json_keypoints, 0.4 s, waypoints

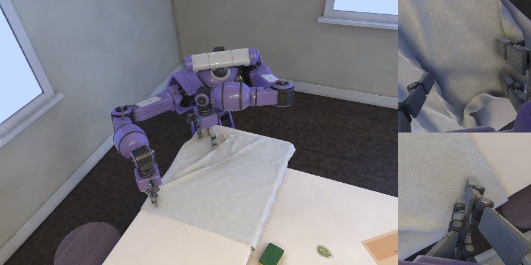R 577 -488 17, 0 0 -100, -4 -100 0, 0. L 352 -162 21, 10 0 -99, -99 -5 -10, 100. Camera 1471 -482 1111, -73 18 -66, 32 94 -10
{"right": {"points": [577.0, -487.5, 136.7, 577.9, -477.5, 16.7, 577.0, -497.5, 16.7]}, "left": {"points": [339.5, -162.7, 140.4, 291.9, -165.5, 14.9, 411.4, -159.1, 27.1]}}

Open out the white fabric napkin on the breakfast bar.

{"right": {"points": [576.7, -488.4, 134.7, 577.6, -478.3, 14.7, 576.9, -498.5, 14.7]}, "left": {"points": [295.3, -168.9, 140.4, 247.5, -169.4, 15.0, 367.2, -167.3, 27.0]}}
